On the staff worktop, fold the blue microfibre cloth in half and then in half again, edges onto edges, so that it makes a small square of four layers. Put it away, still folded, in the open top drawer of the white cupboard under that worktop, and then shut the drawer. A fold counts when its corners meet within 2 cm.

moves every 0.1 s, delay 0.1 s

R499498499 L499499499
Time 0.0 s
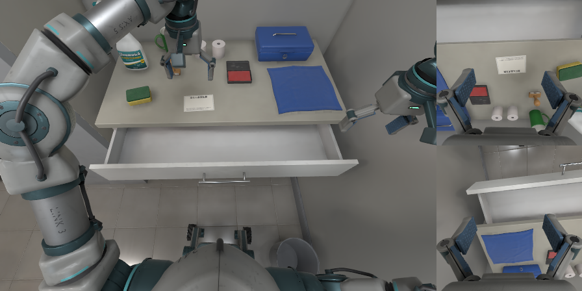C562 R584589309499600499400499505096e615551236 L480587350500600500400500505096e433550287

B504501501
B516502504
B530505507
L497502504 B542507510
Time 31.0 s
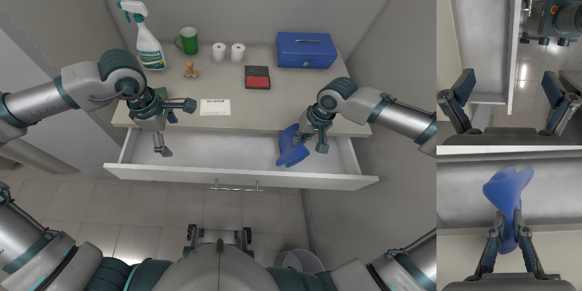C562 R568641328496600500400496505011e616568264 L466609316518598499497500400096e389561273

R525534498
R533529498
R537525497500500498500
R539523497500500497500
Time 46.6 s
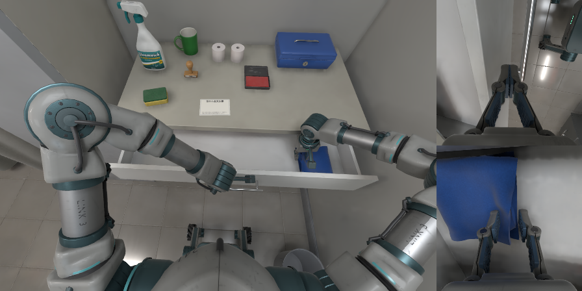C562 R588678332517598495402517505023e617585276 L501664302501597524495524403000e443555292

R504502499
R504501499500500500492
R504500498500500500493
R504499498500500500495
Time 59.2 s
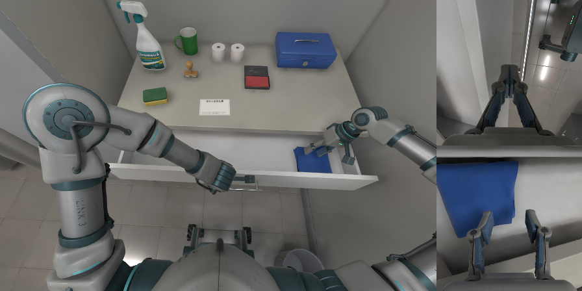C562 R592660329469595497405469502049e632592256 L500664302501597524495524403000e443555291

R487510502500501485497
R484512503500501483500
R485512503500501483500
R487513502500501483500
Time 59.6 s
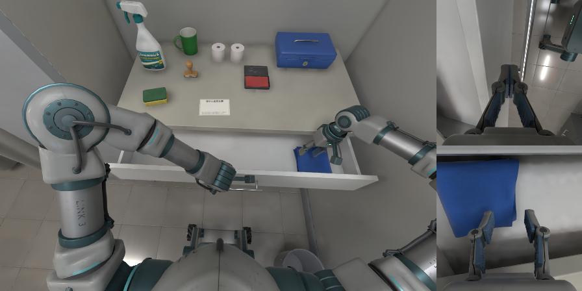C562 R587665330489599497401489503046e625585265 L500664302501597524495524403000e443555291

R489515501500502483500
R491516501500502483500
R493517500499501484494
R496515500499500488500
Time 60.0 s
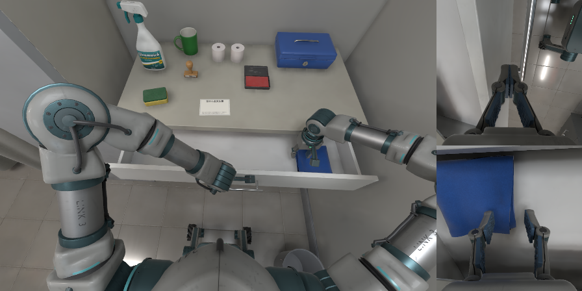C562 R583673331515599496401515505046e614581277 L501664302501597524495524403000e443554291

R499512499500500493489
R501507499
R502504498500500500479
R504501499
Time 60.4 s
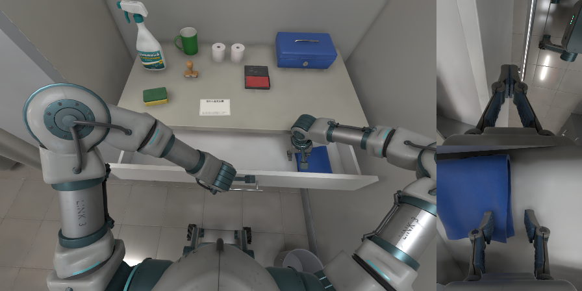C562 R583678331524597495403524505042e611581280 L501664301501597524495524403000e443554291

R505499499501500502478
R505498499
R505498498500500502491
R505497498500500502493
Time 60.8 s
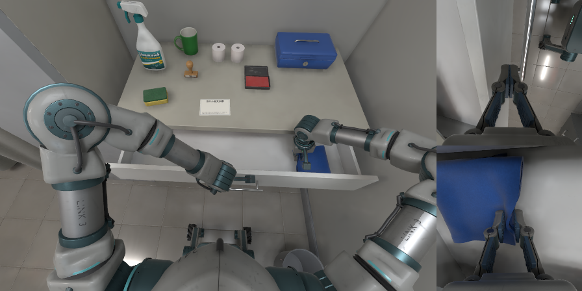C561 R585679331522597496403522505012e613582278 L501664302501597524495524403000e443555291

R504497499
R502498499
R501497499
R503490499500500504500
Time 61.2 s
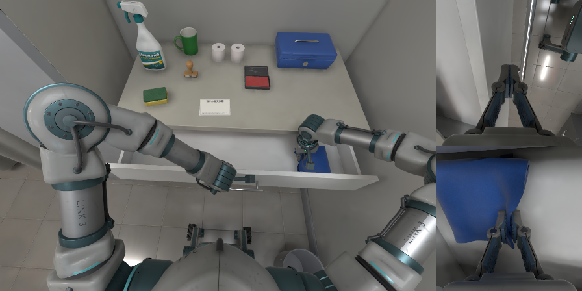C562 R587678331520598496402521505007e615582277 L501664302501597524495524403000e443555291

R505484498500500508500
R509482498501500510500
R512484498501500511500
R515487498500500511500
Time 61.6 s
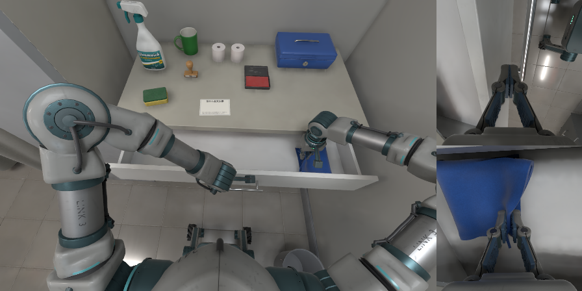C562 R590672331508600497401509505007e623583268 L501664302501597524495524403000e443555291

R515491498500500510500
R508495499500500506500
R502497499500500502500
hold
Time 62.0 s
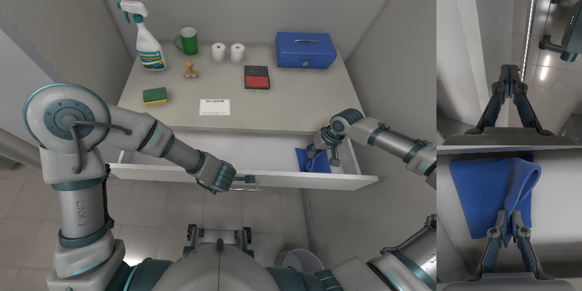C561 R595669331496600497400496505007e626586263 L501664302501597524495524403000e443555291

hold
hold
hold
R511484499500500495500e500497498
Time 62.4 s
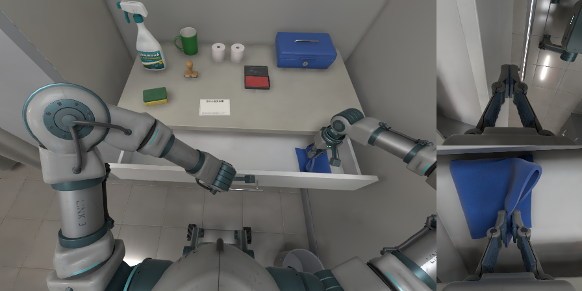C562 R595669331496600497400497505007e626586263 L501664302501597524495524403000e443555291

R523469498500500490500e501492493
R528465497500501489500
R531468496499501489500
R534476497499500491500
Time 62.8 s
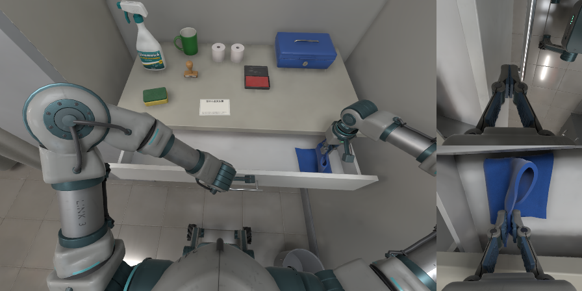C561 R607657330511599496401511506007e627582259 L501664302501597524495524403000e443555292

R535486497499500493500
R533500497
R525509497
R503509499500500501500
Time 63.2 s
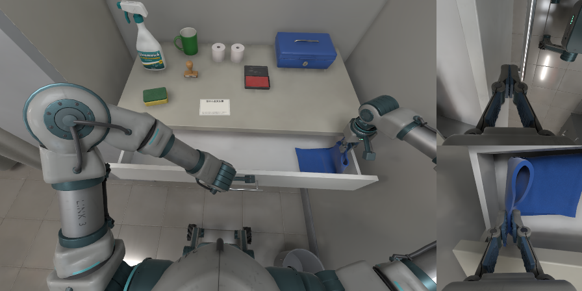C561 R621656329516599496402517505007e630583255 L501664302501597524495524403000e443555292

R480504500500500503500
R466505501500500506500
R462510501501500508500
R465514501501500509500
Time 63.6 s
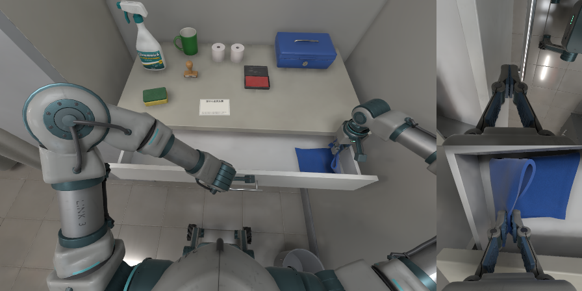C562 R609660330508600496401508506007e628583258 L500664302501597524495524403000e443555291

R467516501501499509500
R472515500501500509500
R476512500501500508500
R481509500501500506500
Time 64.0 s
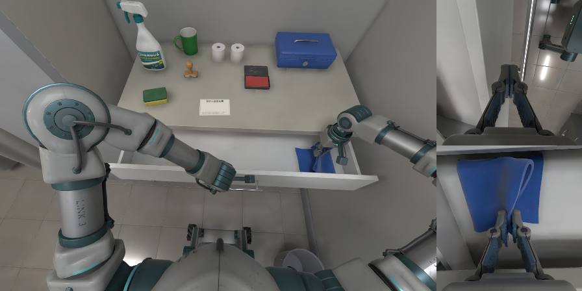C562 R597667330496600497400496505007e627586262 L501664302501597524495524403000e443555291

R487506500
R493503499500500502500
hold
hold
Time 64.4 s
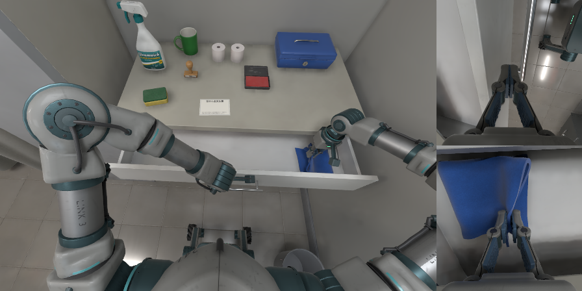C562 R594670331493600497400493505007e627587263 L501664302501597524495524403000e443555291

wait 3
R499498499
R497500499500500501500
R494503500500500503500
R492503501500500503517
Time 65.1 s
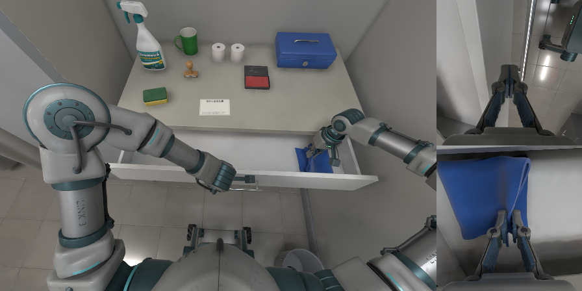C562 R593670331491600497401492505007e627587263 L501664302501597524495524403000e443555291

R489500500
R486498500501500500540
R483497500501500500530
R486493499500500502514
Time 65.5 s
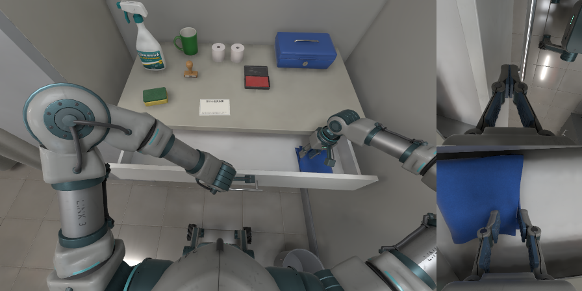C562 R588671331490599497401490505048e625587266 L501664302501597524495524403000e443555291

R493486497500500506500
R505479495501500511500e514510482
R518473494501500515500e519515474
R519477494501500513500e515513478
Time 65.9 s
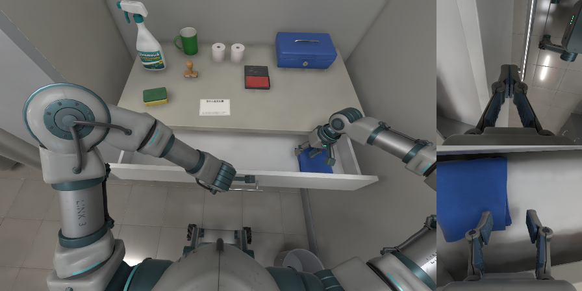C562 R588664330478598498403478505052e631590258 L501664301501597524495524403000e443555291

R509488497500500507500
hold
hold
hold
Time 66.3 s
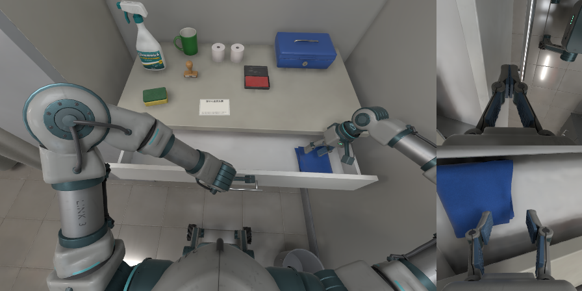C562 R591660330469595498405469505052e632591256 L500664302501597524495524403000e443555291

R500477496500500497508
R501456493500500494523 L499498500
R500450492500500492500 L499498503502500500500
R499453492499500491528 L499499508504500500500
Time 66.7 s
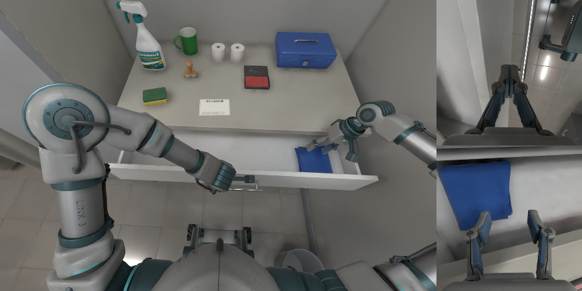C562 R592649328474597498404474505071e631585253 L500664302501597524495524403000e443554291

R500457491499500490500 L500499514506500499500
R501462491499500491500 L501499519509500499500
R501477494499500494500 L501499531512500499500
R500492498 L502499540514500499500
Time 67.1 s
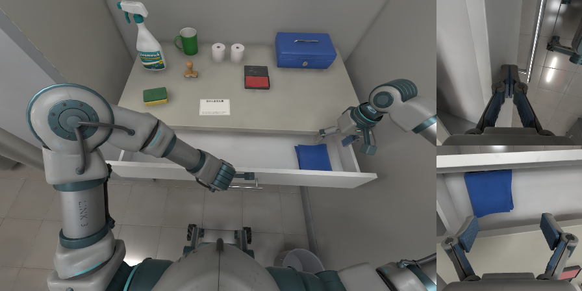C561 R593632325487599498401487505090e629578252 L501664309502594535495535406000e446554292

L502499544515500499500e505512509
L503499544515500499500e500517514
L502499542514500499500e495522518
L502498541514500499500e492528521
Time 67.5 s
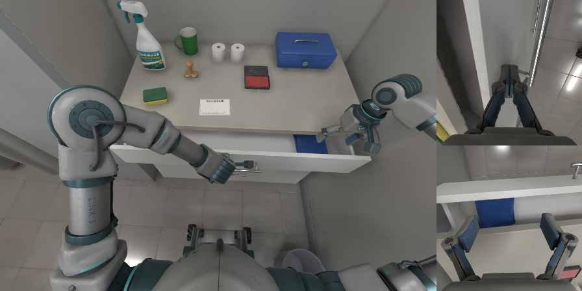C561 R593631325488599497401488505090e629578251 L502664327503584554496554416000e446561296

L502498541515500499500e488533523
L501498541514500499500e488535521
L501499534512500499500e495526514
L501499526510500500500e499520510
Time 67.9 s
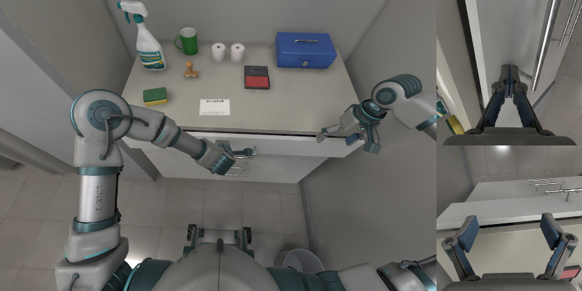C562 R593631325488599497401488505090e629578251 L503664345504571571497571429000e441573304

L501499516506500500500e497519509
L500499511503500499500e496513506
L498500505e498507503
Le499505502
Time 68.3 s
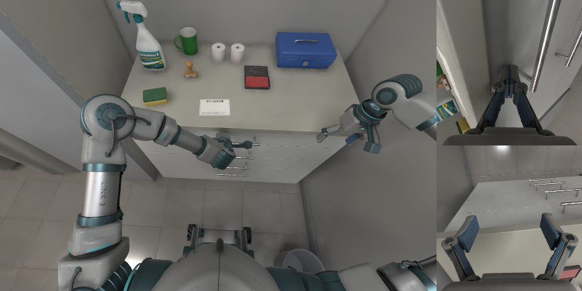C562 R593631324488599497401488505090e629578251 L503665353504565576497576435000e440578307

L499498499501500500500
hold
hold
hold
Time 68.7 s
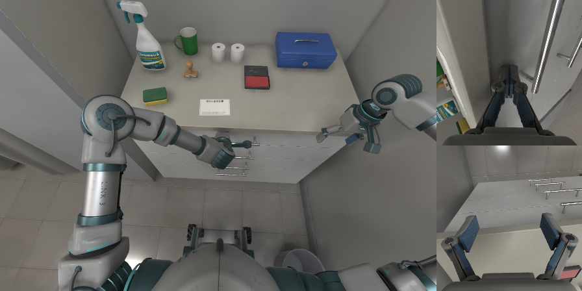C562 R593631324488599497401488505090e629578251 L503665353504564577497577436000e439579307

hold
hold
L500498499
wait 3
L498494479498500500500
L497488459496500500540
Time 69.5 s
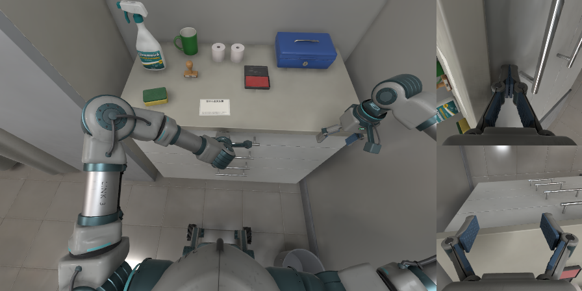C562 R593631324488599497401488505090e629578251 L503664352504565576497576435000e439577306

L497482453494500501540e497480491
L497478455491500501540e496477488
L496473457488500501540e491475485
L496471462488500501540
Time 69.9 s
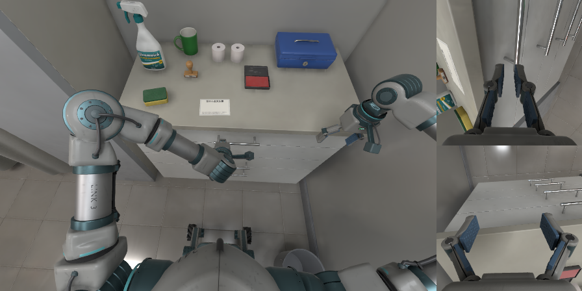C562 R593631324488599497401488505090e629578251 L503656332504573569496569428035e436567301

R499498499 L498481477492500500540
L499493492496499500531
hold
hold
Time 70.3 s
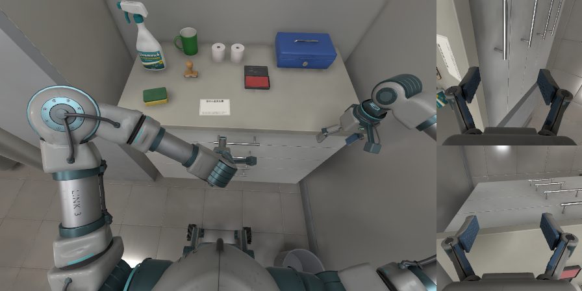C561 R593631325488599497401488505090e629578251 L502650325503579561496561421096e434564298

hold
L499498498
hold
hold
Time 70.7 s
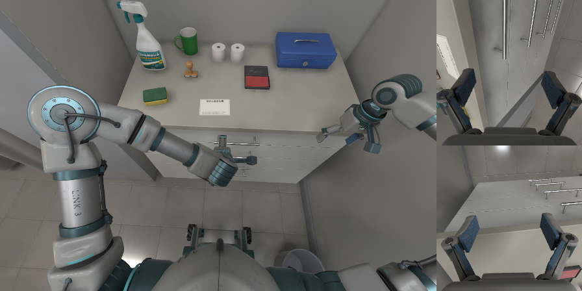C561 R593631325488599497401488505090e629578251 L502650324503579561496561421096e434564298

hold
hold
hold
hold
